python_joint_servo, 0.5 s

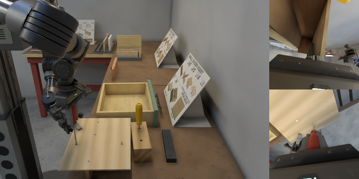R joints 83 41 -120 136 -68 -27 14, 316 -276 1008, 0 0 -100, -24 -97 1, 27. L joints 0 -2 -80 62 36 22 -75, 303 -171 887, 68 -73 0, 0 0 100, 5. Torso joints 940. Base. Camera 560 -994 1469, -2 91 -42, 100 2 0
right.servo_j([1.457, 0.724, -2.095, 2.370, -1.192, -0.477, 0.252])
right.gripper.move(0.027)
left.servo_j([0.001, -0.029, -1.398, 1.076, 0.627, 0.387, -1.306])
left.gripper.move(0.005)
torso.move(0.940)
base.move(0.000, 0.000, 0.000)

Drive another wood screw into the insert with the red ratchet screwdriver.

right.servo_j([1.439, 0.727, -2.095, 2.344, -1.171, -0.482, 1.465])
right.gripper.move(0.000)
left.servo_j([0.003, -0.028, -1.399, 1.082, 0.626, 0.380, -1.308])
left.gripper.move(0.000)
torso.move(0.938)
